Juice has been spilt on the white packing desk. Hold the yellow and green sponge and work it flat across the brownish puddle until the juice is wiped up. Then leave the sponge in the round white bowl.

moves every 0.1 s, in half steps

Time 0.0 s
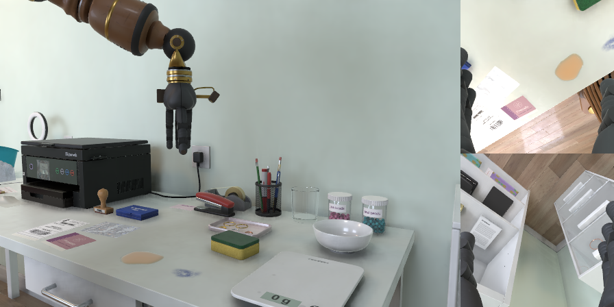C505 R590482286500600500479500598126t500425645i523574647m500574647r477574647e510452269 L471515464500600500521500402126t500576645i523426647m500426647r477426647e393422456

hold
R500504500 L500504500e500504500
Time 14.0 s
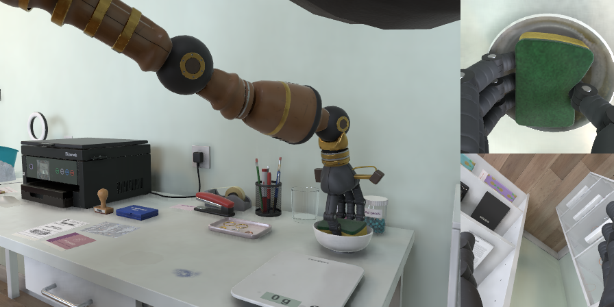C505 R590512286500600500479500598126t500425645i523574647m500574647r477574647e510481269 L565559447518598509434519427042t500536645i523477648m500477647r477477647e481477406

hold
L496500496t500495500i500502499m500502500r500502499
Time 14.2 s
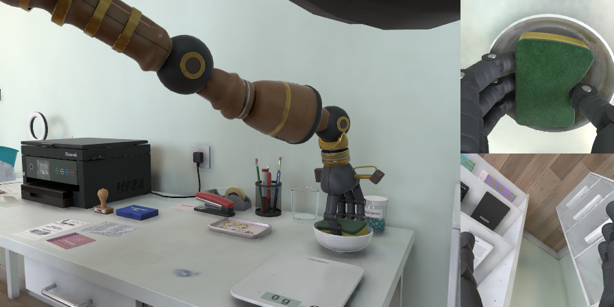C505 R590512286500600500479500598126t500425645i523574647m500574647r477574647e510481269 L565559447518598509434519427042t500536645i523477648m500477647r477477647e481476406

L492500494t500499500i500494500m500494501r500494500
L492498492t500507500i500484500m500484500r500483500
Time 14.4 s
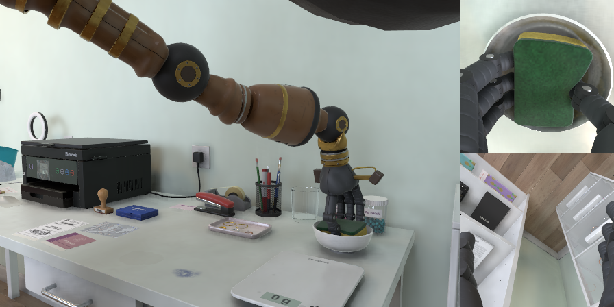C505 R590512286500600500479500598126t500425645i523574647m500574647r477574647e510482269 L565560447518598509434519427045t500537646i523475648m500475647r477475647e479480406

L494494494t500510499i500480499m500480499r500480499
L496486496t500509499i500483498m500483498r500482498
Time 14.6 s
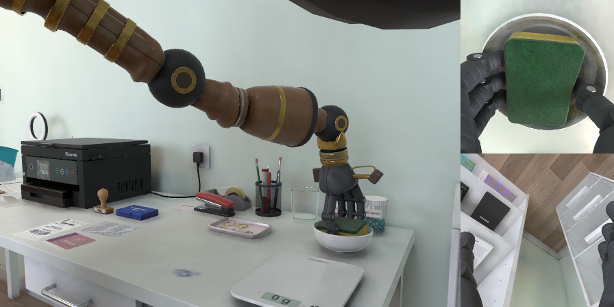C505 R590512286500600500479500598126t500425645i523574647m500574647r477574647e510481269 L564559446518598509434519427065t500543645i523461647m500461647r477461647e478482405

L498472500t500507500r500490499
L496452500t500503500i500496500m500496500r500496500
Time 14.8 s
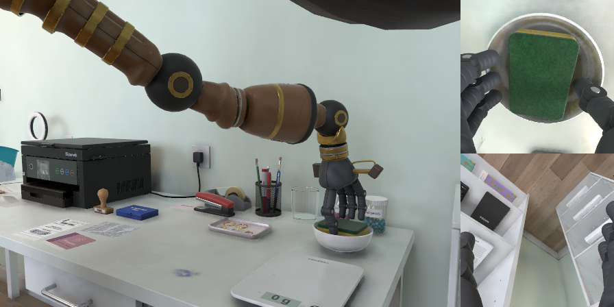C505 R590512286500600500479500598126t500425645i523574647m500574647r477574647e510481269 L564555446518598509434519427075t500547645i523454646m500454646r477454646e477484406

L494436498t500501500
L492428496i500501500m500501500r500501500
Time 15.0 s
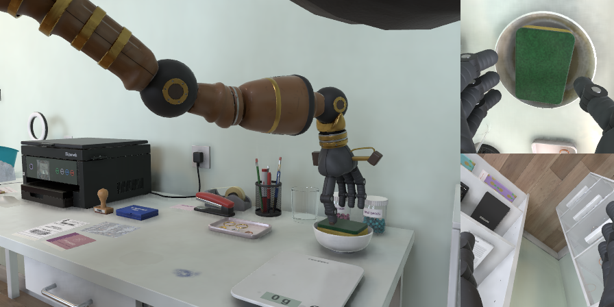C505 R590512286500600500479500598126t500425645i523574647m500574647r477574647e510481269 L563547446518598509434519427076t500547645i523454647m500454647r477454647e474486406

L490424494i500501500m500501500
L490434494
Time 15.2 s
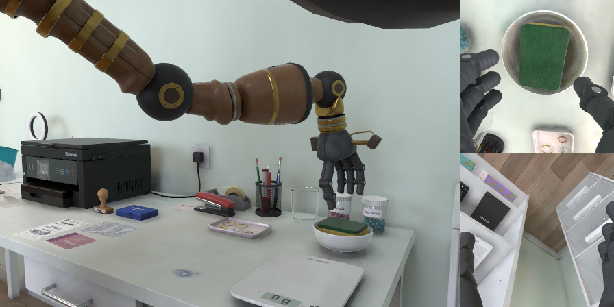C505 R590512286500600500479500598126t500425645i523574647m500574647r477574647e510481269 L562539445518598509434519427075t500547645i523455647m500455647r477455647e473488407

L492446496
L492464498
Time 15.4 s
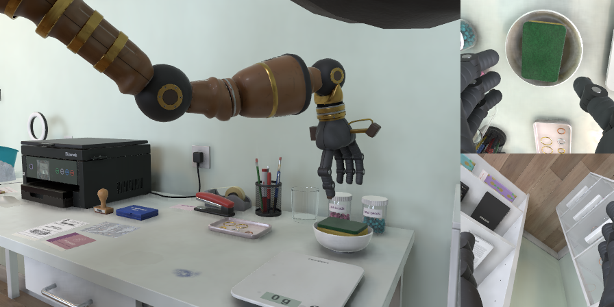C505 R590512286500600500479500598126t500425645i523574647m500574647r477574647e510481269 L561534444518598509434519427075t500547645i523455647m500455647r477455646e472488407

L494476498
L498488498
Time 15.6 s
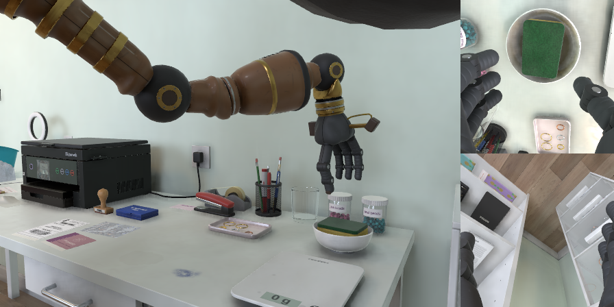C505 R590512286500600500479500598126t500425645i523574647m500574647r477574647e510481269 L561532444518598509434519427075t500547645i523455647m500455647r477455646e471489408

hold
hold
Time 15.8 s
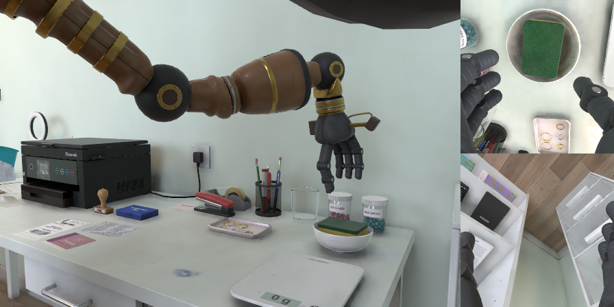C505 R590512286500600500479500598126t500425645i523574647m500574647r477574647e510481269 L561532444518598509434519427075t500547645i523455647m500455647r477455646e472488408

hold
hold
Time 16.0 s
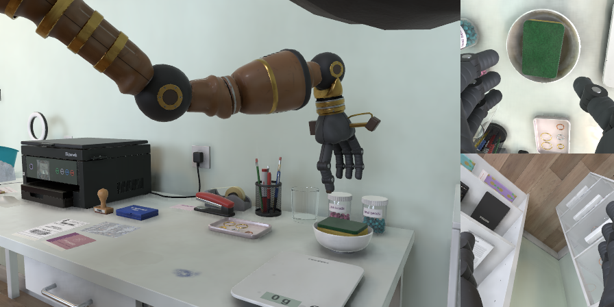C505 R590512286500600500479500598126t500425645i523574647m500574647r477574647e510481269 L561532444518598509434519427075t500547645i523455647m500455647r477455646e472488407

hold
hold
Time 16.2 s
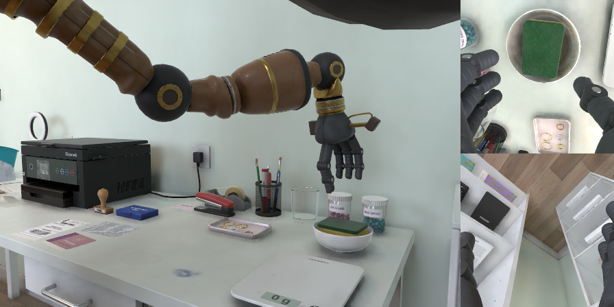C505 R590512286500600500479500598126t500425645i523574647m500574647r477574647e510481269 L561532444518598509434519427075t500547645i523455647m500455647r477455646e472488407

hold
hold
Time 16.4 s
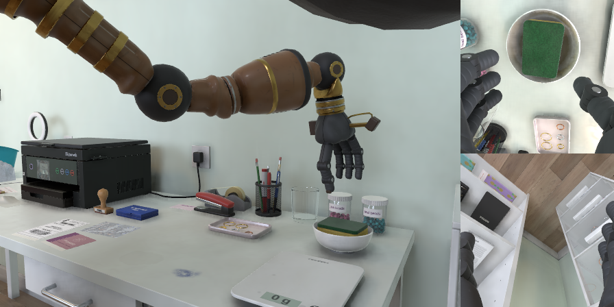C505 R590512286500600500479500598126t500425645i523574647m500574647r477574647e510481269 L561532444518598509434519427075t500547645i523455647m500455647r477455646e472488407

hold
hold
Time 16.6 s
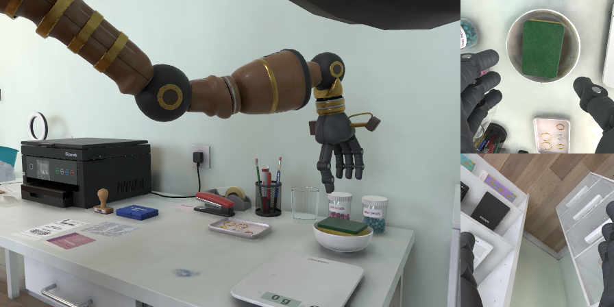C505 R590512286500600500479500598126t500425645i523574647m500574647r477574647e510481269 L561532444518598509434519427075t500547645i523455647m500455647r477455646e472488407

hold
hold
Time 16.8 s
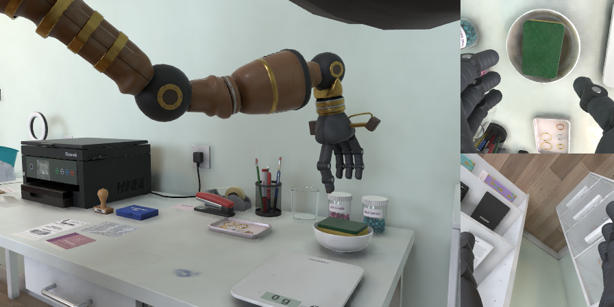C505 R590512286500600500479500598126t500425645i523574647m500574647r477574647e510481269 L561532444518598509434519427075t500547645i523455647m500455647r477455646e472488407

hold
hold
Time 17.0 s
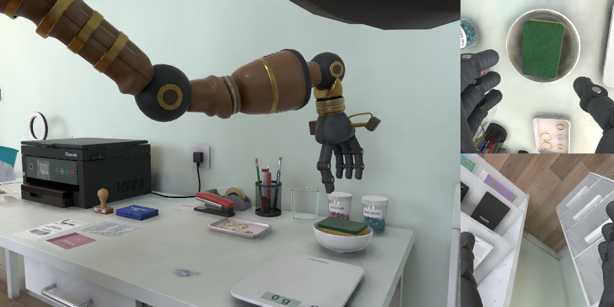C505 R590512286500600500479500598126t500425645i523574647m500574647r477574647e510481269 L561532444518598509434519427075t500547645i523455647m500455647r477455646e472488407

done
